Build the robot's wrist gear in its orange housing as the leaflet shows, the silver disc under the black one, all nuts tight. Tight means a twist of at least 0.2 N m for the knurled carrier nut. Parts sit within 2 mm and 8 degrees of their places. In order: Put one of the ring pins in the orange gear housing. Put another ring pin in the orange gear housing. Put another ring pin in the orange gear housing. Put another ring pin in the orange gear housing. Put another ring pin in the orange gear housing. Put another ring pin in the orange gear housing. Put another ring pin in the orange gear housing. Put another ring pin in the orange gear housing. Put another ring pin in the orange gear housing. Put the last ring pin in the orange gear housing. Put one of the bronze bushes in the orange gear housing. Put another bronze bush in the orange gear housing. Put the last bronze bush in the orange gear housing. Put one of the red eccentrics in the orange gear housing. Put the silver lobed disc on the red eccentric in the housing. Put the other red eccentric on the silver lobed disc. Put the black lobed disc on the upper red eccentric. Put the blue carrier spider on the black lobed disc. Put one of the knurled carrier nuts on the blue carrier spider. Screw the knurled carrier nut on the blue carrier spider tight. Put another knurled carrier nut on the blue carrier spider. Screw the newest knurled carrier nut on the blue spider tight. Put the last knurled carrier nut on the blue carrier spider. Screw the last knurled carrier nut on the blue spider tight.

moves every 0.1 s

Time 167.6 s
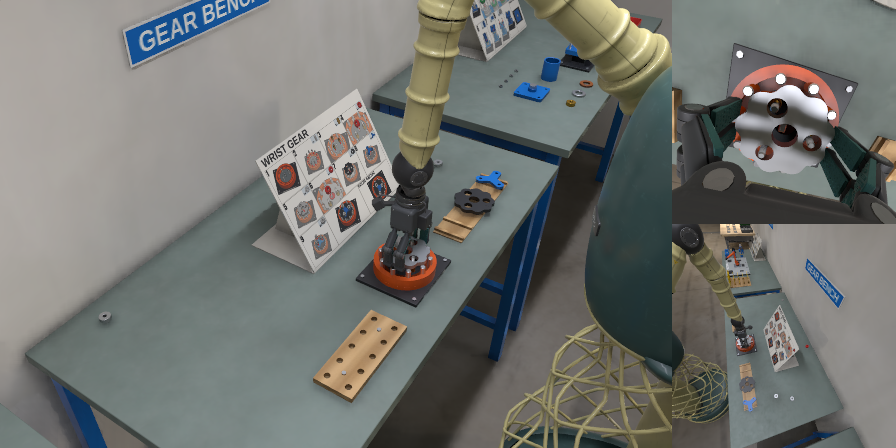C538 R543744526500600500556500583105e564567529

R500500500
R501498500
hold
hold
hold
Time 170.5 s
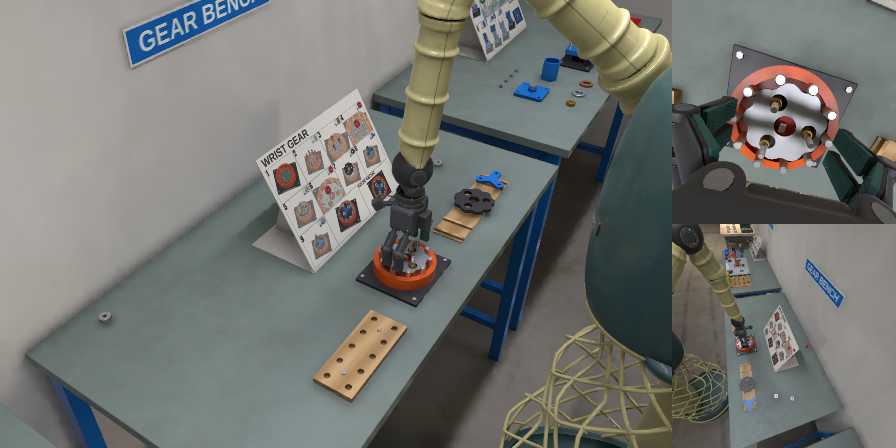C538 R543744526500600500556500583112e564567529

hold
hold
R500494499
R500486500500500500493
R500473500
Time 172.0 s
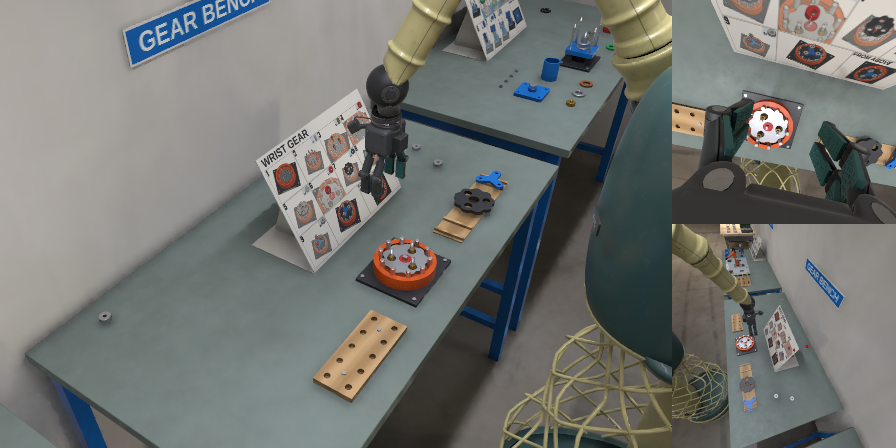C538 R528704545500600500561500579081e593545547

R479471527500502500497
R478471527500503500500
R478473528500503500496e510499515
R478473527501503500500
R478473526501503500496
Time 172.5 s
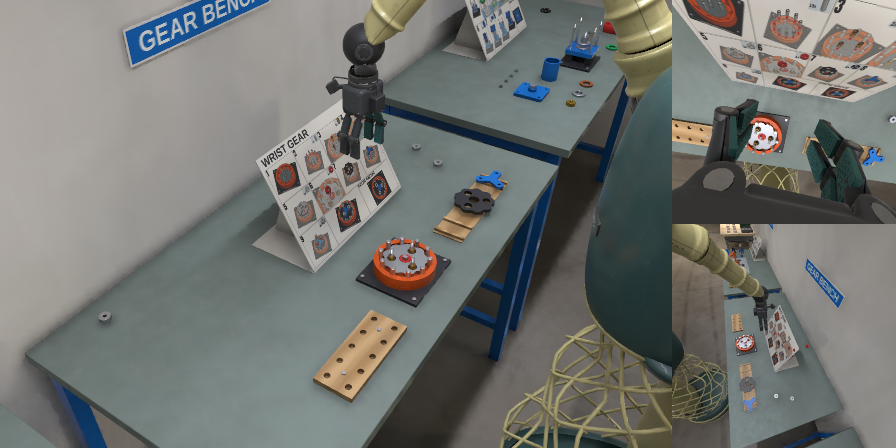C538 R516689561500600500565500576074e599544556

R477475528500503500500
R476480531500503500497e498507517
R474487533500503500500
R472491533501503500497
R471495532501503500500
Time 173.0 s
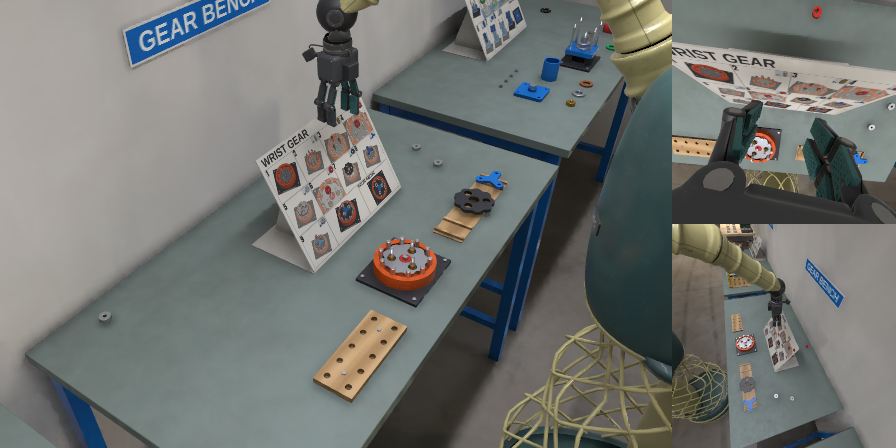C538 R503679578501600500570499572063e597548563

R471496533501504501497
R472499534500504501500
R473500534500503500497
R472499534501503500500e483522515
R471498533501504501497
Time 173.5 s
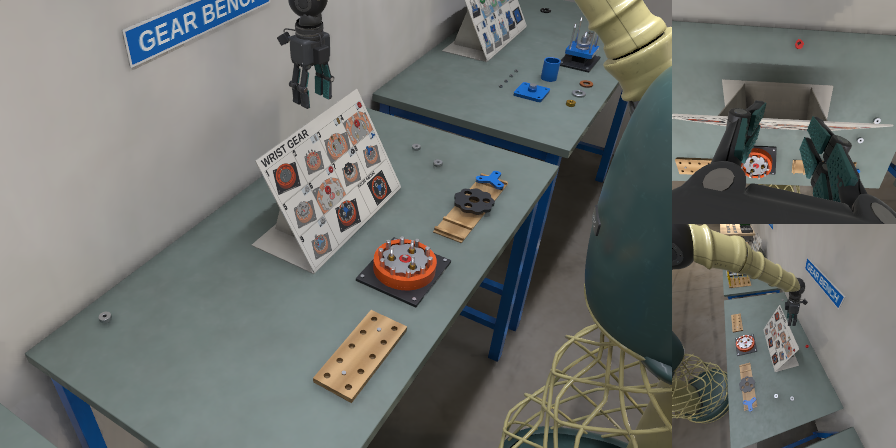C538 R487678597501600500574499567057e587559571

R472499533500504501500
R473500534500503501497
R472506533501503501500
R474513530501504500500
R479525523501504500500
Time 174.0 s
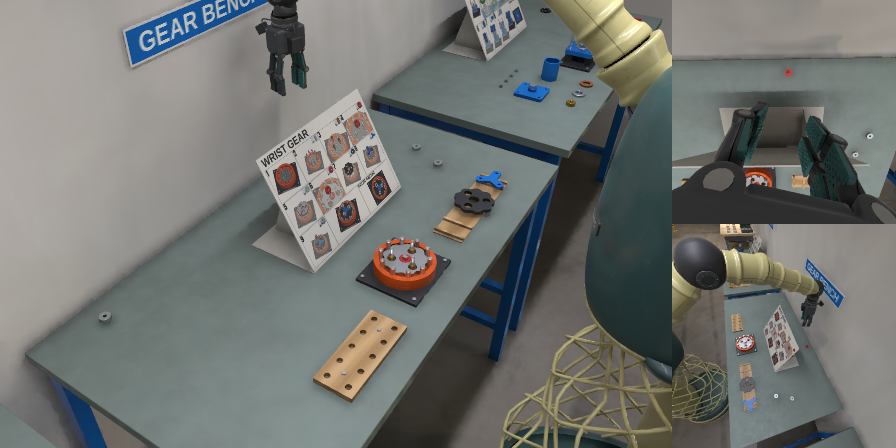C538 R472680615501600500579499562051e576575578

R485535516501503501497
R492541509500502501507
R496543504500502501500
R498544501
R498544500501501501500
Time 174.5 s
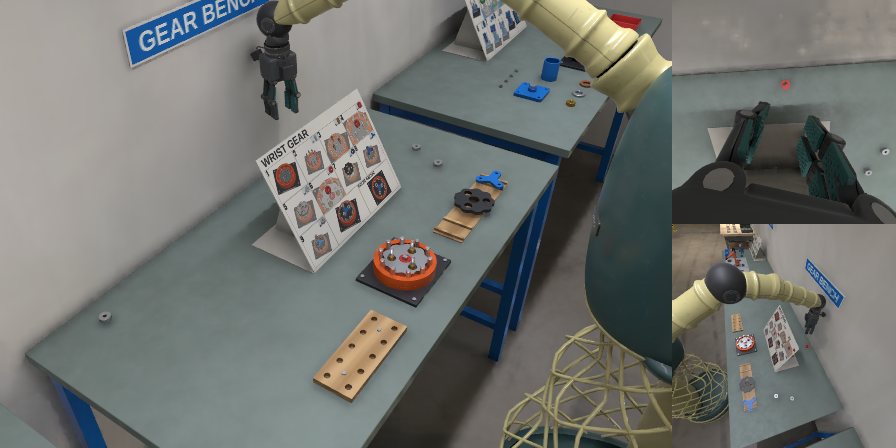C538 R467702620501600500581499558048e567589581

R498544500501502501500e489523506
R499544500500502500497
R499544501
R497543501500501501497
R497543500
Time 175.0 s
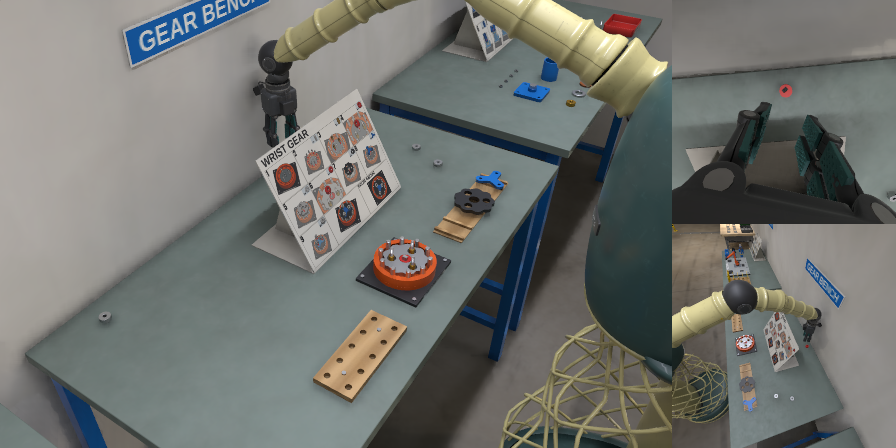C538 R466726621501600500583499556044e560604584

R498541500500501501500
R500536500
R500529500
R500519499
R500511499501500500500
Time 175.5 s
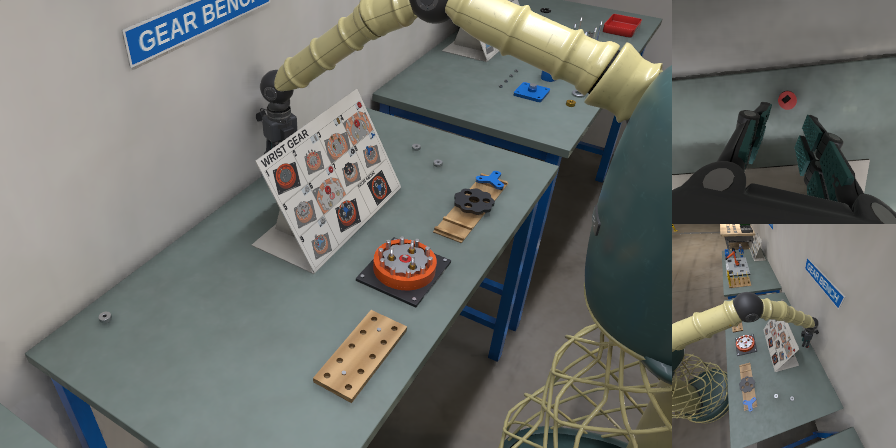C538 R465744621500600500583500555044e556616585

R500504499
R501501499
hold
hold
R500500500500500500496
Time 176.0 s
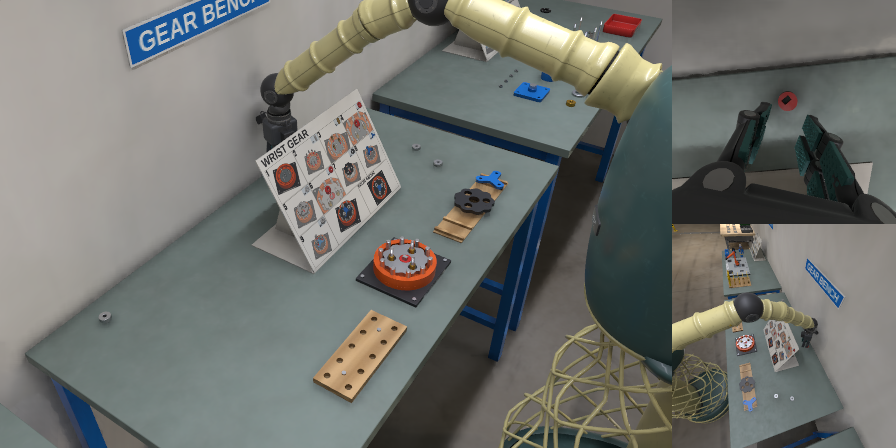C538 R466746621501600500583499555044e555617584

R499501501
R498503502
R497504502
R497503502
R497502503
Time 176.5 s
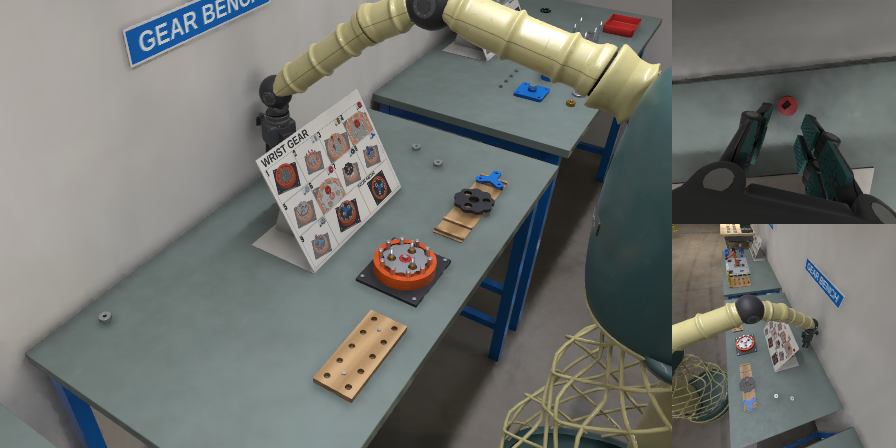C538 R464747622501600500583499555040e555620584

R498504502
R499505501
R500505500
R500505499
R500505499
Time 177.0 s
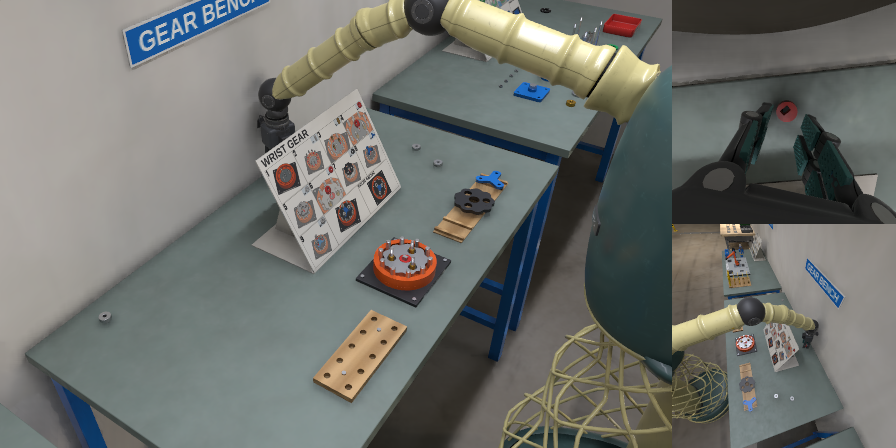C538 R464750623501600500583499555040e554623585

R500505499
R500505500
R500505500
R501505499
R501504499
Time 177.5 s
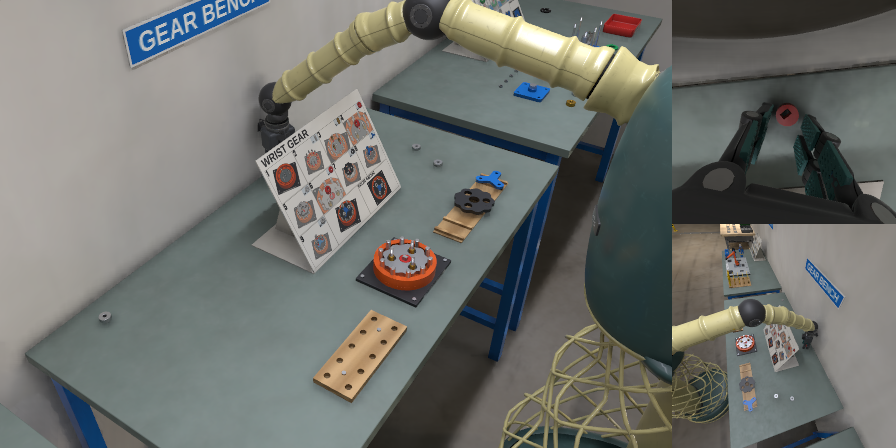C538 R464753623501600500583499555040e554625585

R500502499
R500501499
hold
hold
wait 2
R500499500500500500493
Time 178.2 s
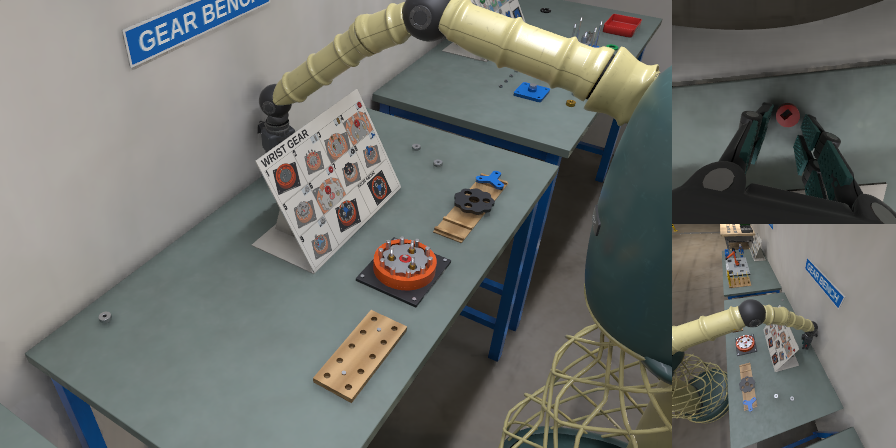C538 R464754623501600500583499555040e553626585

hold
hold
hold
R500500499500500500496
hold
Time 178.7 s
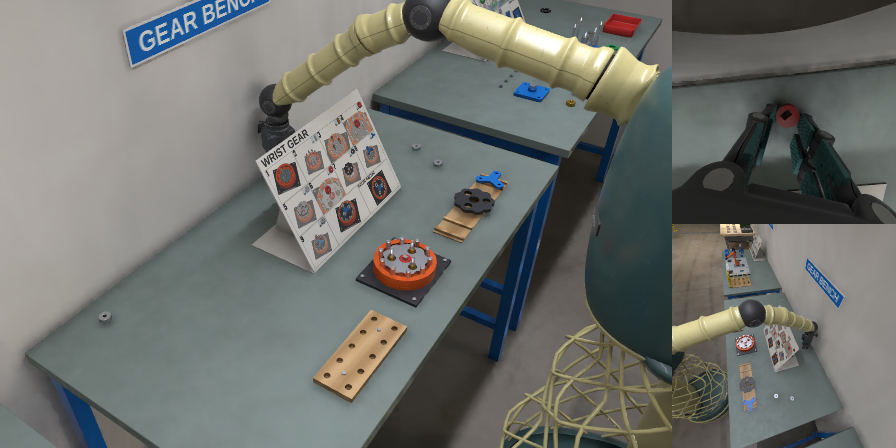C538 R464754623501600500583499555029e553626585

R501499499500500500496
hold
R500499500
R500500500500500500494
hold
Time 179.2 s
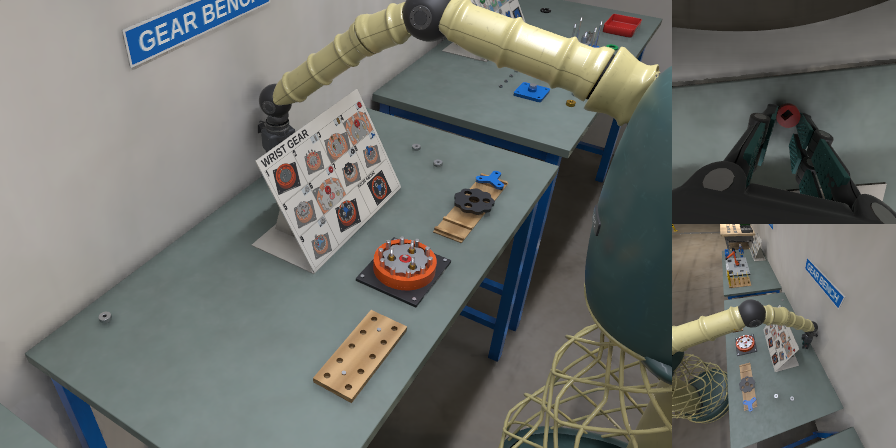C538 R464754623501600500583499555027e553626585

hold
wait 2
R500498499
R501493499500499500500
R501484499500497500500
R503471498500494500500
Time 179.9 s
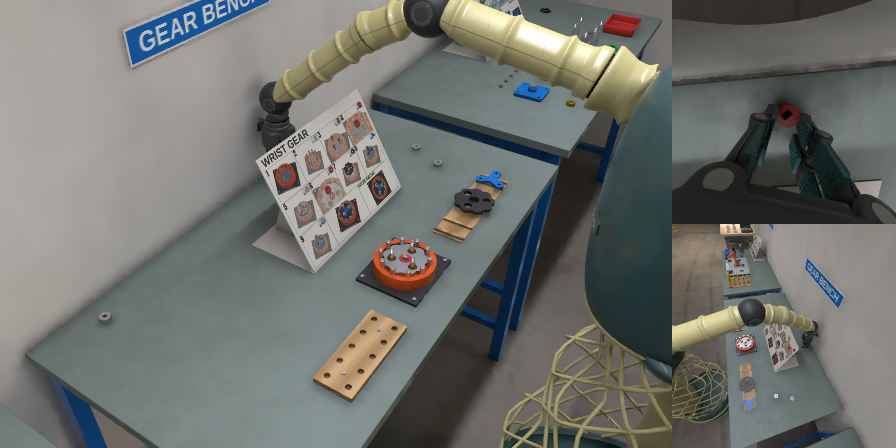C538 R464751623500600500582500557027e554623585

R504459497500491500500
R504452496500489500500e514465504
R504451496500489499500
R504450497500489499500
R504450497500489500500
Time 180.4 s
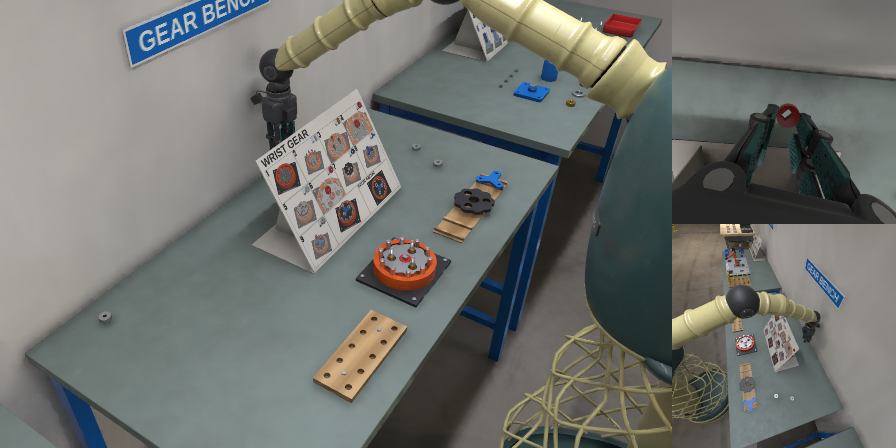C538 R466727621500600501570500572027e561604586

R505450496500489500500
R505451496500489499500
R504451496500489499500
R503452496500489499500e517476503
R504452496499489499500
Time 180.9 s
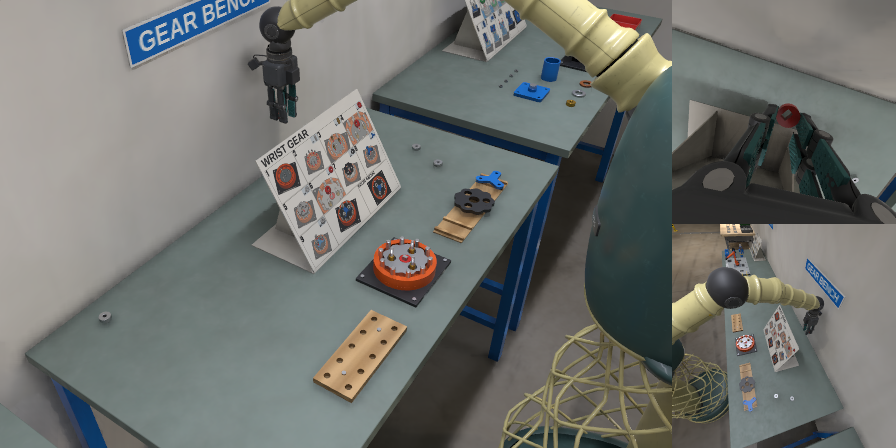C538 R468700619500600501553499585027e571588586

R506452496499489500500
R509453492500484500500
R513458485500479499500
R519468476500473499500
R524481470500467500500
